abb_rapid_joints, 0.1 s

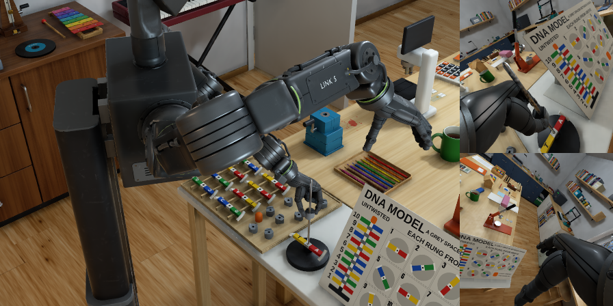R joints -7 126 25 120 102 -57 48, 461 -275 607, 0 0 -100, 100 0 0, 81, tips 13 -10 103, 18 89 104, 3 89 105, -11 90 102, -24 88 86. L joints 27 40 -72 111 3 -57 88, 422 70 160, 1 -31 -95, -100 -5 0, 12, tips 14 -21 105, 13 -54 105, 5 -38 52, -8 -35 47, -18 -35 43. Torso joints 900. Base. Camera 28 -1148 1266, 12 80 -58, 98 -18 -4
T_ROB_R: MoveAbsJ [-7.0,126.3,24.7,120.2,101.9,-56.6,47.9], vmax, fine, tool0;
T_ROB_R: g_MoveTo 80.6;
T_ROB_R: Set_thumb [12.6,-10.3,103.3];
T_ROB_R: Set_index [17.7,89.0,104.3];
T_ROB_R: Set_middle [3.3,89.5,105.3];
T_ROB_R: Set_ring [-10.5,89.9,102.2];
T_ROB_R: Set_little [-23.7,87.8,85.8];
T_ROB_L: MoveAbsJ [26.5,40.0,-71.8,110.7,3.2,-57.1,88.0], vmax, fine, tool0;
T_ROB_L: g_MoveTo 12.0;
T_ROB_L: Set_thumb [14.3,-21.4,104.6];
T_ROB_L: Set_index [13.2,-54.0,105.0];
T_ROB_L: Set_middle [5.3,-38.0,52.3];
T_ROB_L: Set_ring [-8.2,-35.3,47.2];
T_ROB_L: Set_little [-18.5,-35.4,42.9];
Set_torso [900.2];
Set_base [0.0,0.0,0.0];

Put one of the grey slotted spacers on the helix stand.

T_ROB_R: MoveAbsJ [-7.1,126.3,24.7,120.2,101.9,-56.5,47.9], vmax, fine, tool0;
T_ROB_L: MoveAbsJ [22.9,35.5,-72.9,98.0,-3.6,-47.8,90.9], vmax, fine, tool0;
T_ROB_L: g_MoveTo 0.0;
T_ROB_L: Set_thumb [14.1,-34.0,101.5];
T_ROB_L: Set_index [14.7,-43.7,101.8];
T_ROB_L: Set_middle [5.3,-38.1,52.2];
T_ROB_L: Set_ring [-8.2,-35.4,47.0];
T_ROB_L: Set_little [-18.1,-35.0,42.9];
Set_base [0.0,-0.1,0.0];
